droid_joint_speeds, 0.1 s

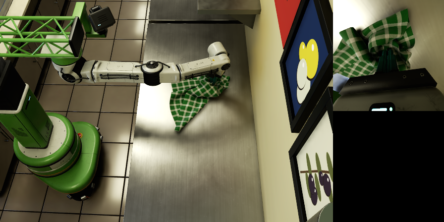R joints 9 91 -101 31 -80 86 -40, 996 128 940, 0 0 -100, 88 -48 0, 4. Torso joints 381. Camera 871 -966 2339, -7 54 -84, 100 6 -5

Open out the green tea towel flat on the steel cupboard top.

[0.00, 0.03, 0.01, 0.00, 0.01, 0.04, 0.00, 0.95, 0.000]
